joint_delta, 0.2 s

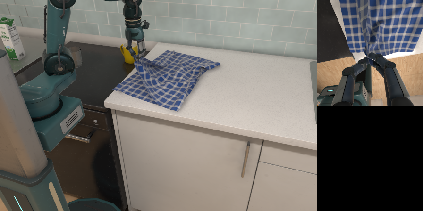R joints -1 47 8 103 0 70 53, 400 -206 217, 0 0 -100, -17 -99 0, 0, tips 0 -6 123, 10 4 124, -10 4 124. Torso joints 695. Camera -503 -665 699, 75 31 -58, 36 -93 -4

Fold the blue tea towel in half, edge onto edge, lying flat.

R468526486588503422509500t500529480i500476485m500477486
